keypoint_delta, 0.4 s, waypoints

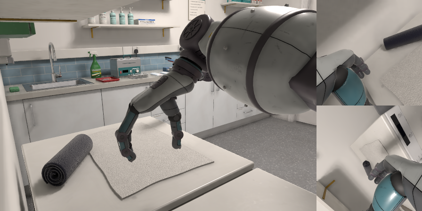R 70 125 1031, -47 -50 -73, -51 83 -24, 90, tips 21 2 154, 30 113 155, 6 113 154. L -18 221 486, 0 100 1, 94 0 33, 90, tips 22 -3 154, 30 -113 155, 6 -113 154. Camera 1200, -1 26 97, 100 3 0

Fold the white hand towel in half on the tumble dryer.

R497520432403495652449478560t500500500i500500500m500500500 L463533520497500516502500482t500500500i500499500m500500500
